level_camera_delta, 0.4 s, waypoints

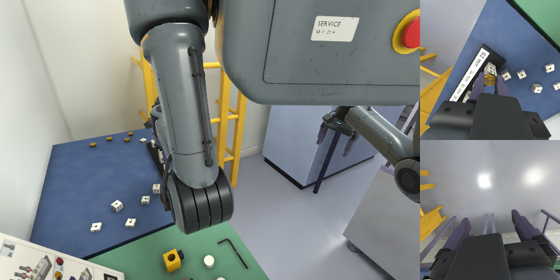R 492 403 676, 0 100 0, 56 0 -83, 94. L -120 436 584, 0 100 0, -62 0 -79, 26. Base. Camera 538, 2 50 87, 100 -3 0

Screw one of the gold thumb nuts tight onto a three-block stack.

R500500500500499500500 L500500500500500500512 B500500500
